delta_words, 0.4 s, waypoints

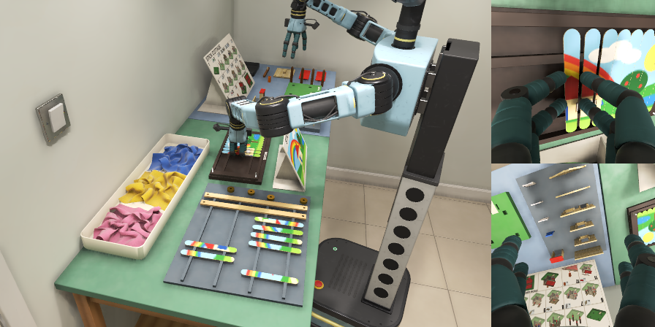R 218 477 1572, 0 100 0, -48 0 -88, 112, tips 19 -66 131, 19 66 131, -19 66 131, -19 -66 131. L -6 759 1221, 4 96 27, 16 -28 95, 14, tips 19 15 131, 19 -15 131, -19 -15 131, -19 15 131. Base. Camera 798, 1 56 83, 100 -2 0

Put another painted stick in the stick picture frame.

R right 0 L right 2 down 1 away 5 open 1t500500501i500499501m500500500r500501500 B500500500
